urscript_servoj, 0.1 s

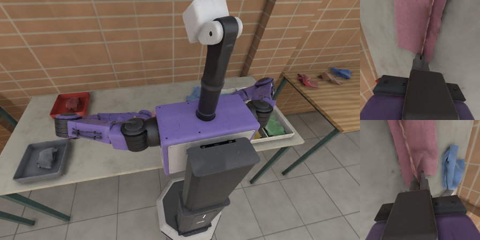R joints 79 47 61 134 -136 -94 46, 416 -137 825, 65 -2 -76, 76 -2 65, 6. L joints 82 69 60 137 -138 -74 21, 413 214 825, 56 -2 -83, -83 3 -56, 2. Torso joints 754. Base. Camera -306 190 1667, 63 -17 -76, -23 -97 3
servoj([1.3842, 0.8251, 1.0573, 2.3318, -2.3677, -1.6400, 0.8041]) # right
rq_move(238) # right
servoj([1.4321, 1.1982, 1.0476, 2.3971, -2.4061, -1.2924, 0.3579]) # left
rq_move(250) # left
set_torso([0.754])
set_base([0.000, 0.000, 0.0000])

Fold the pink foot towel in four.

servoj([1.3708, 0.8190, 1.0484, 2.3355, -2.3997, -1.6607, 0.8318]) # right
rq_move(240) # right
servoj([1.4210, 1.2010, 1.0414, 2.4029, -2.4409, -1.2931, 0.3754]) # left
rq_move(247) # left
set_base([0.000, 0.000, 0.0002])
